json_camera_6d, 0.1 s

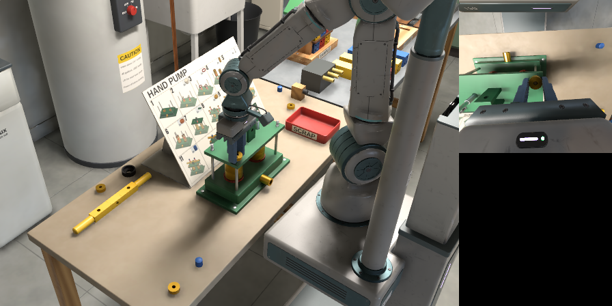R 18 3 1294, 1 79 62, -55 51 -65, 27. Base. Camera 965, 0 -79 -61
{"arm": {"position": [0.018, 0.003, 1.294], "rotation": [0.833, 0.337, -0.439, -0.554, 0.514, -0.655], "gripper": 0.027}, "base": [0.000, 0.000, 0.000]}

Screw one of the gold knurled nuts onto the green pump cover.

{"arm": {"position": [0.019, 0.002, 1.291], "rotation": [0.832, 0.336, -0.441, -0.554, 0.513, -0.655], "gripper": 0.020}, "base": [0.000, 0.000, 0.000]}
